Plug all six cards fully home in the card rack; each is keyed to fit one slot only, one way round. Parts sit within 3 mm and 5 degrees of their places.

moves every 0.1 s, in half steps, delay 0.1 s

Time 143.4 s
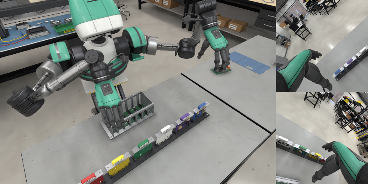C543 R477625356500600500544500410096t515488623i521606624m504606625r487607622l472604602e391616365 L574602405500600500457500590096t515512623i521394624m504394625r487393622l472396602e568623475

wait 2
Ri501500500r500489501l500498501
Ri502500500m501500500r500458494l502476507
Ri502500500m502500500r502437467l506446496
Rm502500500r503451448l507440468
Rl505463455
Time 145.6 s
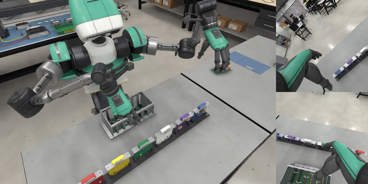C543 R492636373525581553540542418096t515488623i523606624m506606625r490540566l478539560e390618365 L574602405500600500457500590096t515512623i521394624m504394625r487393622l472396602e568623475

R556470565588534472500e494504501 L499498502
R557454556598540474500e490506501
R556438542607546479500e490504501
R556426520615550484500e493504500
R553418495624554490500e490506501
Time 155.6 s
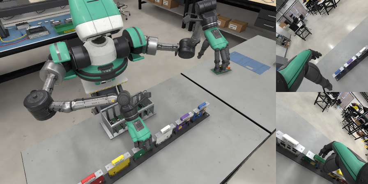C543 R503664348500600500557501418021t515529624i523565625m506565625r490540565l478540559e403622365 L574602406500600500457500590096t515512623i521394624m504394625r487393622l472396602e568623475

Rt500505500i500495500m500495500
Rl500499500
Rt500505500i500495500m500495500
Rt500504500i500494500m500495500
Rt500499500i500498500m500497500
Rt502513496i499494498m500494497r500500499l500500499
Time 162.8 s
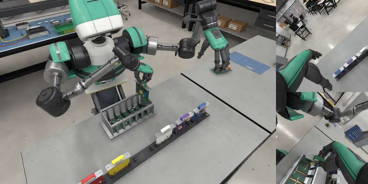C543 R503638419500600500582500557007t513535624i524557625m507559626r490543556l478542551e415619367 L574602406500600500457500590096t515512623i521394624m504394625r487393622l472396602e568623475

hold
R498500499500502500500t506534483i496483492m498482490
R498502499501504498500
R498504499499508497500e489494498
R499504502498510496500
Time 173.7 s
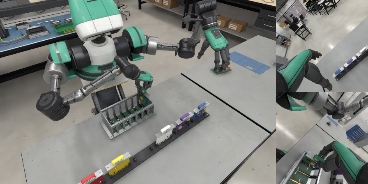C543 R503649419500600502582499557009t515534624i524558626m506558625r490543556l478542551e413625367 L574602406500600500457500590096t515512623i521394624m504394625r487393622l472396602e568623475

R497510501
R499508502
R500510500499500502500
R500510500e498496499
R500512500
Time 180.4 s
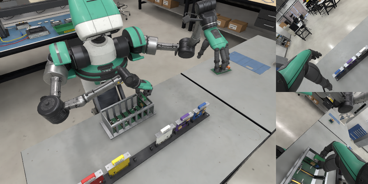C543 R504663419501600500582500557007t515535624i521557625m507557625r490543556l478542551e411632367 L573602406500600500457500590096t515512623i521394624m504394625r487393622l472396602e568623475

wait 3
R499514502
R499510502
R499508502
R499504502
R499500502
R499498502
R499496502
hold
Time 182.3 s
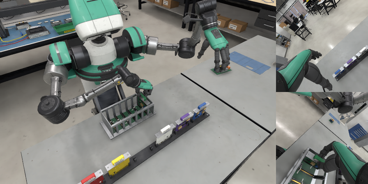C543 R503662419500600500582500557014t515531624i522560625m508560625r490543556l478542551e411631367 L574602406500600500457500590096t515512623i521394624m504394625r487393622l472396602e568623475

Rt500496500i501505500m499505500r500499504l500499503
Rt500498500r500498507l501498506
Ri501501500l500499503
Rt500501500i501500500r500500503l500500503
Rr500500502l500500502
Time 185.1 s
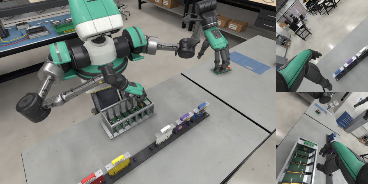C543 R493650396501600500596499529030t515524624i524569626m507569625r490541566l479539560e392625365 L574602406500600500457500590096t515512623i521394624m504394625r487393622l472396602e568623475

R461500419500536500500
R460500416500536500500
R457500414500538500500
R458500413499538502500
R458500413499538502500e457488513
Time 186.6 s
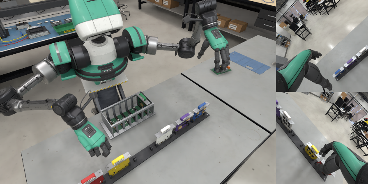C543 R461650332501600500578500438030t515524624i524569626m507569625r490541566l479539560e363623373 L574602406500600500457500590096t515512623i521394624m504394625r487393622l472396602e568623475

R470500439497526501500
R473502445497524501500
R476510455499520502500
R479516461500516500500
R485522467500512500500
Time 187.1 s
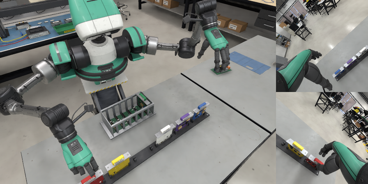C543 R453651317500600500563500422030t515524624i524569626m507569625r490541566l479539560e363622373 L574602406500600500457500590096t515512623i521394624m504394625r487393622l472396602e568623475

R490526475500510500500
R493528484
R495530492
R497528498
R500526500
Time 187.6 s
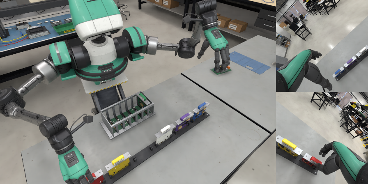C543 R451658311500600500557500418030t515524624i524569626m507569625r490541566l479539560e364624373 L574602405500600500457500590096t515512623i521394624m504394625r487393622l472396602e568623475

R500524500
R500522500
R500514500
R499510502
R499504502
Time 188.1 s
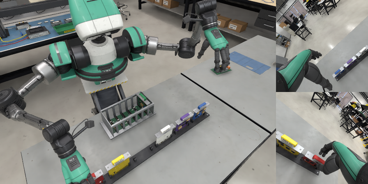C543 R451664311500600500557500418030t515524624i524569626m507569625r490541566l479539560e363626373 L574602405500600500457500590096t515512623i521394624m504394625r487393622l472396602e568623475

hold
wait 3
Rt500506500i500495500m500495500
hold
Rt500506500i500494500m500495500
Rt500505500i500494500m500495500
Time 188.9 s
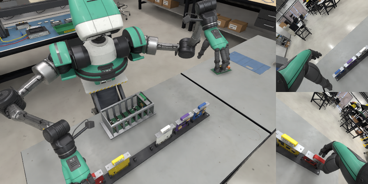C543 R451664311500600500557500418022t515529625i524566626m507566625r490541566l479539560e363627373 L574602406500600500457500590096t515512623i521394624m504394625r487393622l472396602e568623475

Rt500505500i500494500m500495500
Rt500505500i500494500m500494500
Rt500500499i500494500m500494500
Rt500502499i500498499m500499499
Rt501509497i499497498m499498498r500500499l500500499
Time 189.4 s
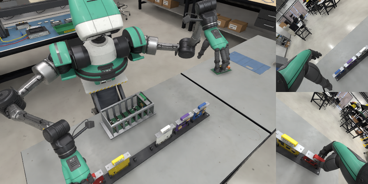C543 R451664311500600500557500418011t515532625i524558626m507559626r490541566l479539560e363627373 L574602406500600500457500590096t515512623i521394624m504394625r487393622l472396602e568623475

Rt501515496i499496498m499498498r500500497l500500497
Rt502516496i499494498m499495498l501500497
Ri499493498r500500497
Rt501513496r500500497l501501497
Ri498492497m500494497
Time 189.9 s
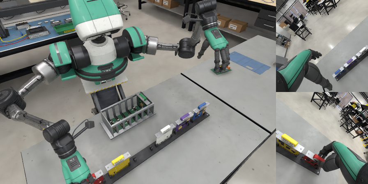C543 R451664311500600500557500418009t515535624i524559626m506559625r490540563l479539557e363627373 L574602406500600500457500590096t515512623i521394624m504394625r487393622l472396602e568623475

Rr500500497l500500498
Rr500500497l500500498
hold
Rr499501497l500501498
hold
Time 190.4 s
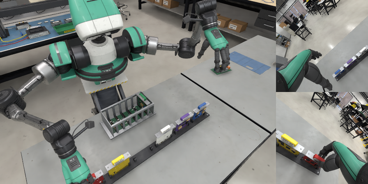C543 R451664311500600500557500418009t515534624i524558625m506559625r491540559l479540553e363627373 L574602406500600500457500590096t515512623i521394624m504394625r487393622l472396602e568623475

hold
R500498500
R500496500r500501499l500501499
R500492500
R500490500
R500486500
R500484500
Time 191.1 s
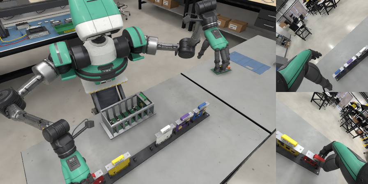C543 R451663311500600500557500418009t515534624i524558625m506559625r490542556l478541551e363626373 L574602405500600500457500590096t515512623i521394624m504394625r487393622l472396602e568623475

R500480500
R499480502
R499478502
R499476502
R499474502
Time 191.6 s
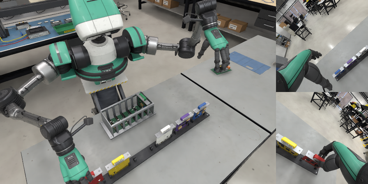C543 R450659311500600500557500418009t515534624i524558625m506559625r490542556l478541551e363625373 L574602405500600500457500590096t515512623i521394624m504394625r487393622l472396602e568623475

R499474502
R501474503
R500472504
R497472508500496500500e497486501
R494472510500492500500e491486504
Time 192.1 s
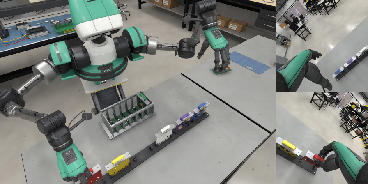C543 R451652312500600500557500418009t515534624i524558625m506559625r490542556l478541551e364623372 L574602405500600500457500590096t515512623i521394624m504394625r487393622l472396602e568623475

R493472512500490500500
R490472513500488500500
R491470515500484500500
R490472520500482500500
R493474526500480500500
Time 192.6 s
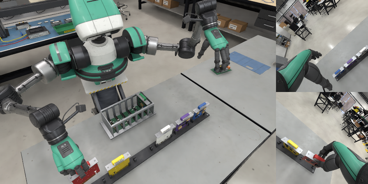C543 R449646315500600500565500424009t515534624i524558625m506559625r490542556l478541551e361621373 L574602405500600500457500590096t515512623i521394624m504394625r487393622l472396602e568623475

R497474531500478500500
R503476537500474500500
R509476543500474500500
R516478550500472500500
R522480556500470500500
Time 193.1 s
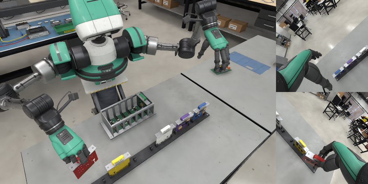C543 R448640322500600500578500437009t515534624i524558625m506559625r490542556l478541551e359620375 L574602405500600500457500590096t515512623i521394624m504394625r487393622l472396602e568623475

R526482561502468501500
R528484565502468501500
R534486570502466501500e508494495
R538488575500466500500
R541490577500466500500
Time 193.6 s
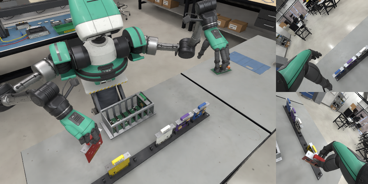C543 R455635338500600500593500463009t514534624i524558625m506559625r490542556l478541551e360619374 L574602405500600500457500590096t515512623i521394624m504394625r487393622l472396602e568623475

R545494580501466498500
R548496579503466499500
R547496581502466501500
R547498581500466500500
R548500582500466500500e538500484
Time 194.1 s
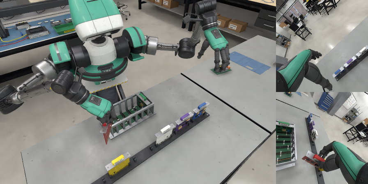C543 R466634358500600500600500492009t514534624i524558625m506559625r490542556l478541551e367619371 L574602405500600500457500590096t515512623i521394624m504394625r487393622l472396602e568623475

R550502583500466500500e546496483
R553500582500466500500e553496483
R552498579501468498500
R549498577503470499500
R545500575502472501500
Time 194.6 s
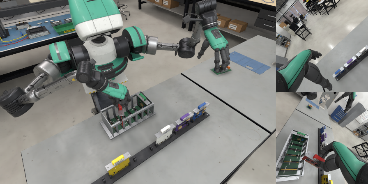C543 R479634379500600499598500521009t514534624i524558625m506559625r490542556l478541551e379619367 L574602406500600500457500590096t515512623i521394624m504394625r487393622l472396602e568623475

R543502571500474500500
R541502567500474500500
R537502565501476498500
R533500560501478498500
R528500557500482500500e545492500
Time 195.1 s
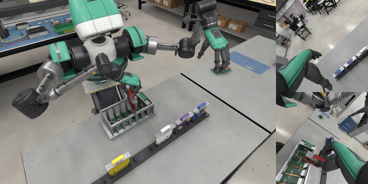C543 R490635397499600500590501543009t514534624i524558625m506559625r490542556l478541551e395619365 L574602406500600500457500590096t515512623i521394624m504394625r487393622l472396602e568623475

R523500550500484500500e541490502
R519500545500486500500
R515502537501490498500
R507506530501492498500
R499508521
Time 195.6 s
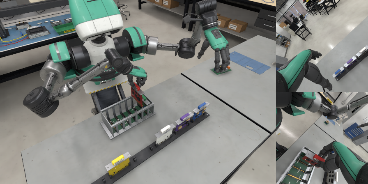C543 R496635409500600499583501555009t514534624i524558625m506559625r490542556l478541551e405618365 L574602405500600500457500590096t515512623i521394624m504394625r487393622l472396602e568623475

R496510514
R495510509
R496510507m500495499r500501499
R496510502
R497510501
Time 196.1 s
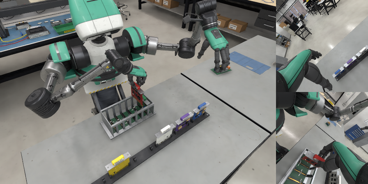C543 R495638413500600500582500557009t514534624i524558625m506559625r490542556l478541551e405619365 L574602405500600500457500590096t515512623i521394624m504394625r487393622l472396602e568623475

hold
R499502502
hold
hold
R500500500
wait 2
Rm500494497
R500500500498500499500
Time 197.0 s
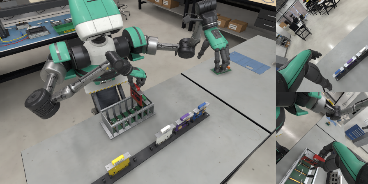C543 R495640413500600500582500557009t514534624i524558625m506559626r490543556l478541551e405620365 L574602406500600500457500590096t515512623i521394624m504394625r487393622l472396602e568623475

R500500500499502497500
R498502499498504496500
R498502499499504494500
R500502500
R500502500499502497500
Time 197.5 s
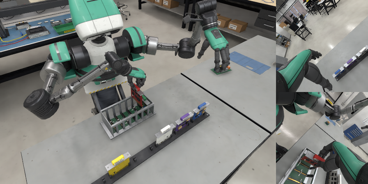C543 R495640413502600499583499555009t514534624i524558625m507559625r490543556l478541551e403620365 L574602406500600500457500590096t515512623i521394624m504394625r487393622l472396602e568623475

R500506500
R500510500
R500510500
R500510500
R499510502
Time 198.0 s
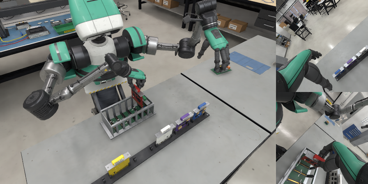C543 R495642412504600498584498554009t514534624i524558625m507559625r490543556l478541551e403622365 L574602406500600500457500590096t515512623i521394624m504394625r487393622l472396602e568623475

R499510502
R500508500
R500510500
R500510500
R500508500
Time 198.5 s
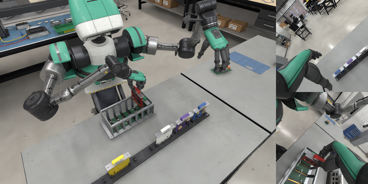C543 R495645412504600498584498554009t514534624i524558625m507559626r490543556l478541551e402623365 L574602406500600500457500590096t515512623i521394624m504394625r487393622l472396602e568623475

hold
hold
hold
R500502500
R500506500
R499510502
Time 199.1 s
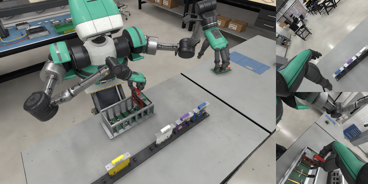C543 R496646412504600498584498554009t514534624i524558625m507559626r490543556l478541551e402624365 L574602406500600500457500590096t515512623i521394624m504394625r487393622l472396602e568623475

R499510502t503514496i499493498m499494497
R499510502
R499510502501500498500
R499512502
R498512499502500497500
